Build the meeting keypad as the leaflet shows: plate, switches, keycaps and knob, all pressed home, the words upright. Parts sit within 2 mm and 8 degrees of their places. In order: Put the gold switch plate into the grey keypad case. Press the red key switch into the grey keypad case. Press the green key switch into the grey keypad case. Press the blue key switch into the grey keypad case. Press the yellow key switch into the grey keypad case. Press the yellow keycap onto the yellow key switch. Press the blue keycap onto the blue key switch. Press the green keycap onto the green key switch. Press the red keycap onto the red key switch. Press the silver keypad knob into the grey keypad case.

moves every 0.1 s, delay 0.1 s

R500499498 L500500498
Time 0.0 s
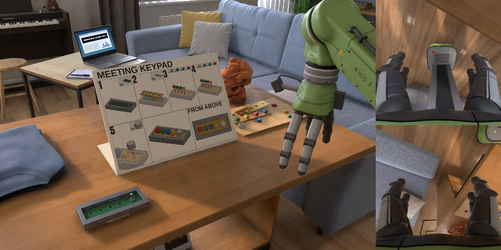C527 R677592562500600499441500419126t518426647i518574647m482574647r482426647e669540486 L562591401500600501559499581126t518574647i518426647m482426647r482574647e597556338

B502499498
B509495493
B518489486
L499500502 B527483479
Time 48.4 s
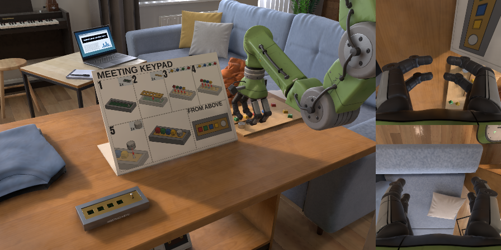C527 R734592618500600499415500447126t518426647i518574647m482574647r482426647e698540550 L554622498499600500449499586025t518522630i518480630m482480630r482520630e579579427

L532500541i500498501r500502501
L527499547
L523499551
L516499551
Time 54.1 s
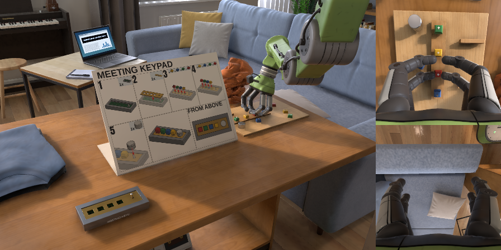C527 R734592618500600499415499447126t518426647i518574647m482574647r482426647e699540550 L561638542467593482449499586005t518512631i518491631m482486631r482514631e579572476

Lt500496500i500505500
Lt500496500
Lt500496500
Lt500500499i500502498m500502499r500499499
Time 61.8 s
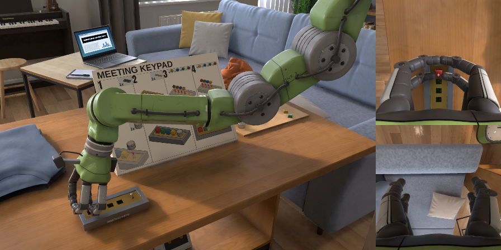C527 R734592618500600499415500447126t518426647i518574647m482574647r482426647e699540550 L441635403469594482451500587000t518508630i518496630m482487630r482513630e536573423

L500505499
L500503499
hold
hold
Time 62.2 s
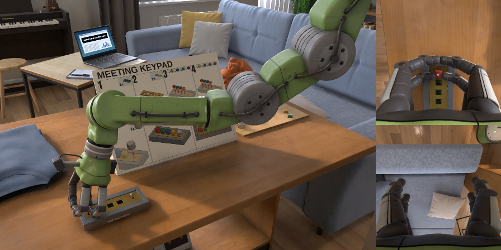C527 R734592618500600499415499447126t518426647i518574647m482574647r482426647e699540550 L441636403469594482451500587000t518508630i518496630m482487630r482513630e536573423

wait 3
L500502498
hold
L499502498
L499503498
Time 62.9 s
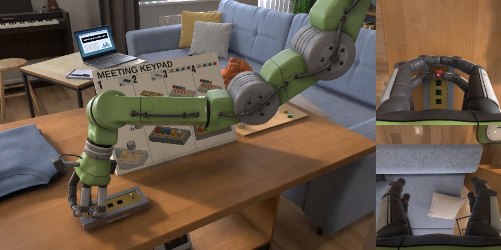C527 R734592618500600499415499447126t518426647i518574647m482574647r482426647e699540550 L441636403469594482451500587000t518508630i518496630m482487630r482513630e536573423

hold
Lr500494498
L499504498
hold
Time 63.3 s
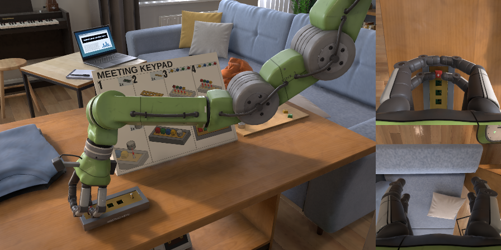C527 R734592618500600499415499447126t518426647i518574647m482574647r482426647e699540550 L441636403469594483451500587000t518508630i518496630m482487630r482513630e535573423

hold
L500503498
hold
hold
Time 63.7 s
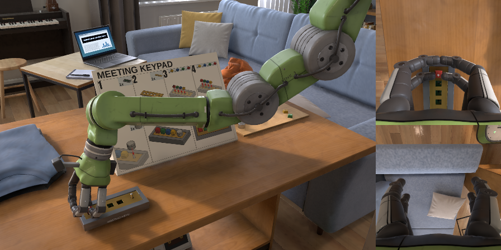C527 R734592618500600499415499447126t518426647i518574647m482574647r482426647e699540550 L441636403469594483451500587000t518508630i518496630m482487630r482513630e535573423

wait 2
L501503499
hold
L501504499
hold
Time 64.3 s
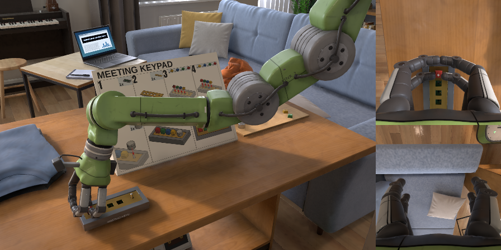C527 R734592618500600499415499447126t518426647i518574647m482574647r482426647e699540550 L441636403469593482451500587000t518508630i518496630m482487630r482513630e536573423

hold
hold
L502504499
hold
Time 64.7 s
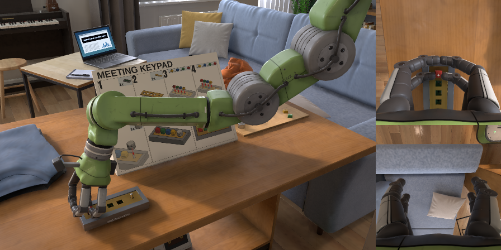C527 R734592618500600499415499447126t518426647i518574647m482574647r482426647e699540550 L441636403469593482451500587000t518508630i518496630m482487630r482513630e536573423

L502505499
hold
hold
L501505499
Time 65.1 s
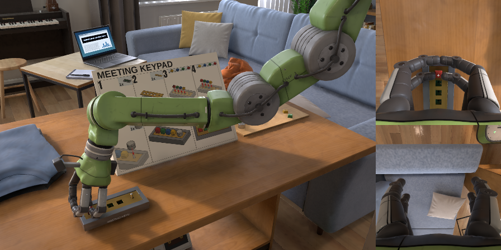C527 R734592618500600499415499447126t518426647i518574647m482574647r482426647e699540550 L441636403469593482451500587000t518508630i518496630m482487630r482513630e536573423

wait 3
Lt500495497i500508495m500508496r500491496
Lt500494496i500509494m500510495r500490495
hold
L501505499
L501506499
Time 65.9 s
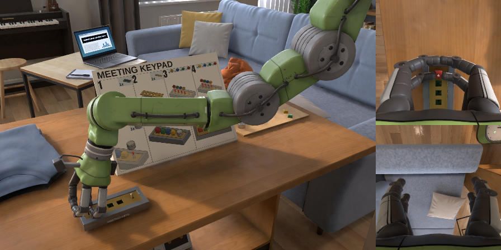C527 R734592618500600499415499447126t518426647i518574647m482574647r482426647e699540550 L441636403469593482451500587000t518507630i518496629m482487630r482513629e536573423

hold
L501506499501499500500
L502506499
hold
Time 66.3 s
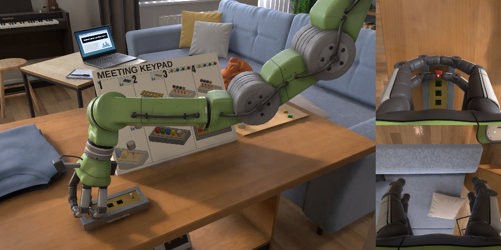C527 R734592618500600499415499447126t518426647i518574647m482574647r482426647e699540550 L441636403469593483450499587000t518507630i518496629m482487630r482513629e536573423

hold
L502507499
hold
hold
hold
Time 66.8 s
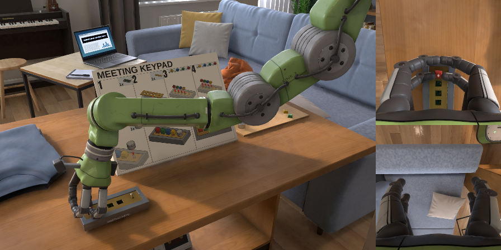C527 R734592618500600499415499447126t518426647i518574647m482574647r482426647e699540550 L441637403469593483450499587000t518507630i518496629m482487629r482513629e536573423

hold
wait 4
L501507500
L502508500
Lm500510496
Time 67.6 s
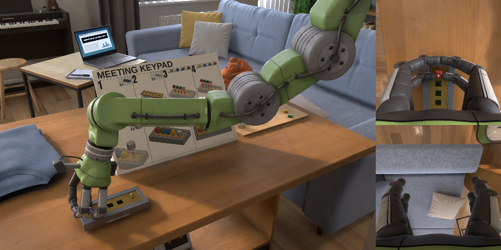C527 R734592618500600499415499447126t518426647i518574647m482574647r482426647e699540550 L441637403469593483450499587000t518507630i518496629m482487629r482513629e536573423

L502508500
hold
Lr500490496
L502509500
hold
L502509501
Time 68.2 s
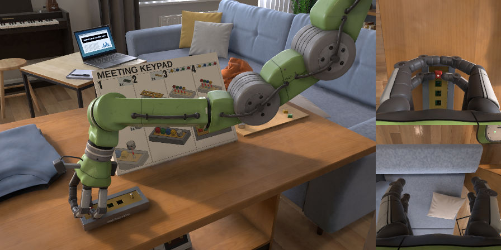C527 R734592618500600499415499447126t518426647i518574647m482574647r482426647e699540550 L441637403469593483450499587000t518507630i518496629m482487629r482513629e536573423

hold
L502508501
L502509500
hold
L501510500
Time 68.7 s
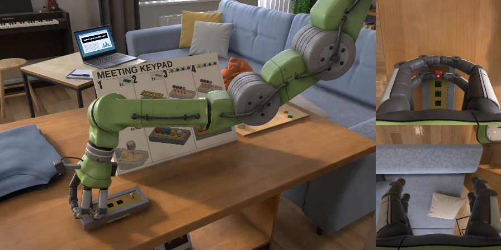C527 R734592618500600499415499447126t518426647i518574647m482574647r482426647e699540550 L441637403469593483450499587000t518507630i518496629m482487629r482513629e536573423

hold
L502510500
hold
hold
hold
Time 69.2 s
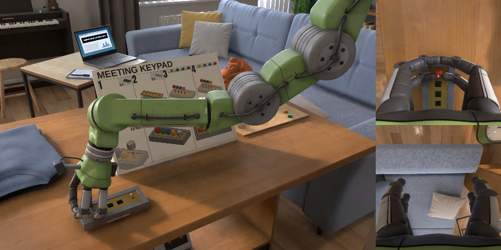C527 R734592618500600499415499447126t518426647i518574647m482574647r482426647e698540550 L441637404469593483450499587000t518507630i518496629m482487629r482513629e536573423

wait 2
L502509499
L502507499t500497498i500505496m500507497r500493497
L501506498t500504500i500495499m500501500r500499500
L501504498t500511502i500486501m500495501r500505501
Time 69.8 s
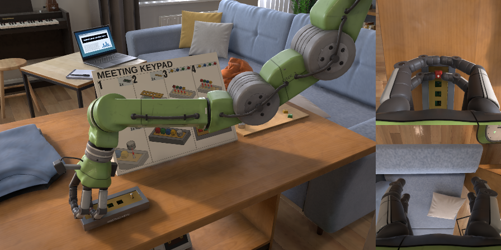C527 R734592618500600499415499447126t518426647i518574647m482574647r482426647e699540550 L441637404469594483450499587000t518508630i518496629m482487629r482513629e536573423

L500503498t500511503i500485502m500494502r500506502
L499501498t500508501i500489502m500493503r500507503
Lm500493503r500507503
Li500498500m500493503
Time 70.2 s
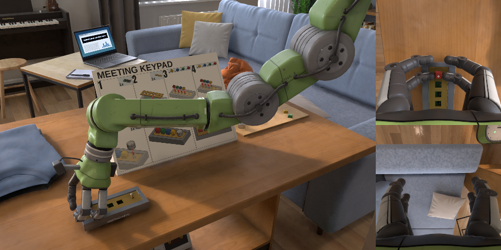C527 R734592618500600499415499447126t518426647i518574647m482574647r482426647e699540550 L441637403469594483450499587021t518519632i518482631m482484629r482517629e536573423

Lr500505502
Lm500494503
hold
Lm500494503r500504503
Lm500493503
L500500498
L500498498
L500496498500500499500
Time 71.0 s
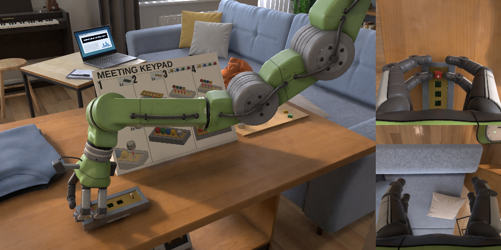C527 R734592618500600499415499447126t518426647i518574647m482574647r482426647e699540550 L441637403469594483450499587022t518519631i518481631m482482630r482518631e536573423

L500494499501500497500m500493503r500505502
L499494499503500494500m500492503
L500498499505500491500m500502499r500500499
L499499499506500490500m500505498r500497498
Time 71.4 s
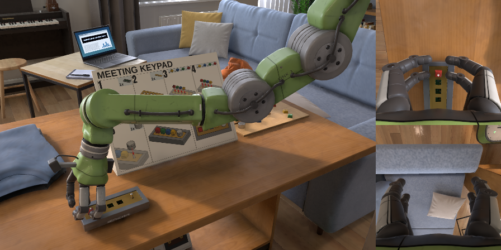C527 R734592617500600499415499447126t518426647i518574647m482574647r482426647e699540550 L441635403477596487450500586022t518519631i518481631m482476633r482523632e531569422

L499500499507499490500
L500500499506499490500
L501499498505499492500
L501499499504500494500r500499500
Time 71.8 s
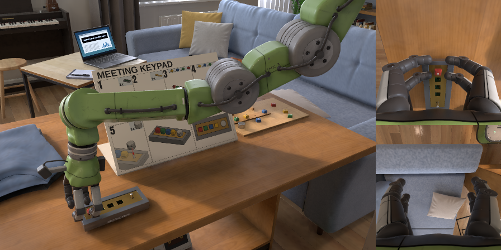C527 R734592617500600499415500447126t518426647i518574647m482574647r482426647e699540550 L441635403490599495449499586022t518519631i518481631m482480631r482520631e522563419

L501499499503500496500
hold
hold
hold
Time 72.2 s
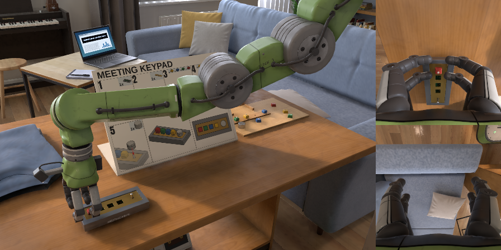C527 R734592617500600499415500447126t518426647i518574647m482574647r482426647e699540550 L441635403494600497449499586022t518519631i518481631m482481631r482519631e520561418

Lt500497500i500503500m500504500r500497500
L500500499t500495500i500505500m500506500r500495500
Li500505500r500495500
L500500499t500496500i500505500m500506500r500495500
Lt500497500i500505500m500505500r500495500
